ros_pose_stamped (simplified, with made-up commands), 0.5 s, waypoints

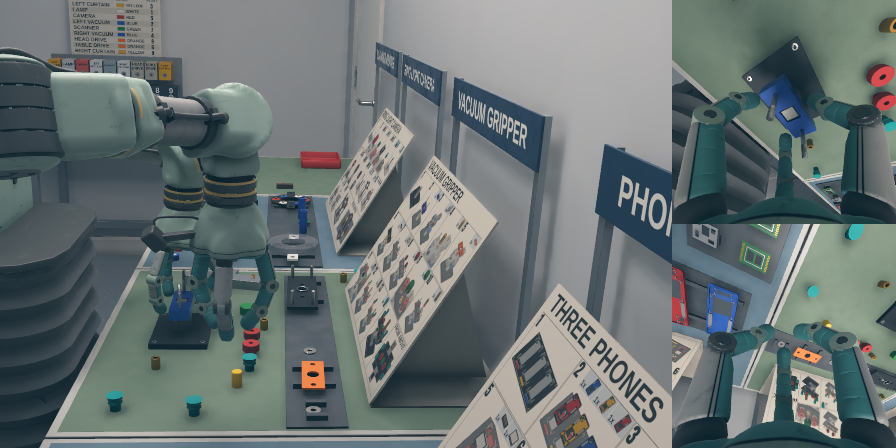R 450 -254 151, -1 0 -100, 10 99 0, 27, tips 0 -21 147, 19 10 146, -19 10 146. L 348 37 64, -8 -1 -100, 100 -4 -8, 63, tips 0 38 147, 34 -20 148, -36 -18 149. Base. Camera 504 -1087 523, 8 96 -28, 100 -7 4
right_pose: {position: {x: 0.4500, y: -0.2543, z: 0.1509}, orientation: {x: -0.052, y: -0.999, z: -0.002, w: 0.003}}
right_gripper: {position: 0.0267}
right_thumb: {thumb_x: 0.0000, thumb_y: -0.0213, thumb_z: 0.1466}
right_index: {index_x: 0.0186, index_y: 0.0104, index_z: 0.1463}
right_middle: {middle_x: -0.0186, middle_y: 0.0104, middle_z: 0.1463}
left_pose: {position: {x: 0.3484, y: 0.0373, z: 0.0638}, orientation: {x: -0.722, y: -0.691, z: 0.031, w: 0.022}}
left_gripper: {position: 0.0629}
left_thumb: {thumb_x: 0.0000, thumb_y: 0.0384, thumb_z: 0.1470}
left_index: {index_x: 0.0340, index_y: -0.0200, index_z: 0.1482}
left_middle: {middle_x: -0.0361, middle_y: -0.0183, middle_z: 0.1486}
base: {forward: 0.0000, left: 0.0000, turn_left: 0.000}

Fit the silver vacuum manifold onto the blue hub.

right_gripper: {position: 0.0276}
right_thumb: {thumb_x: 0.0000, thumb_y: -0.0220, thumb_z: 0.1462}
right_index: {index_x: 0.0182, index_y: 0.0099, index_z: 0.1464}
right_middle: {middle_x: -0.0182, middle_y: 0.0099, middle_z: 0.1464}
left_pose: {position: {x: 0.3494, y: 0.0437, z: 0.0887}, orientation: {x: -0.737, y: -0.675, z: 0.028, w: 0.021}}
left_gripper: {position: 0.0620}
left_thumb: {thumb_x: 0.0000, thumb_y: 0.0387, thumb_z: 0.1462}
left_index: {index_x: 0.0340, index_y: -0.0194, index_z: 0.1468}
left_middle: {middle_x: -0.0340, middle_y: -0.0194, middle_z: 0.1466}
base: {forward: 0.0000, left: 0.0002, turn_left: 0.000}
